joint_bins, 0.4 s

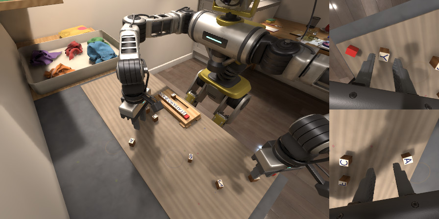R joints 95 0 -93 62 -84 90 -57, 499 40 94, -1 0 -100, 88 47 -1, 32. L joints 76 95 -77 122 91 -89 -93, 309 403 69, 0 0 -100, 86 -51 0, 32. Torso joints 324. Base. Camera 640 348 513, -43 -53 -73, -78 62 2

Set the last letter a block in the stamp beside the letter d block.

117 92 125 47 124 124 64 76 128 128 128 128 128 128 128 74 128 128 128 128
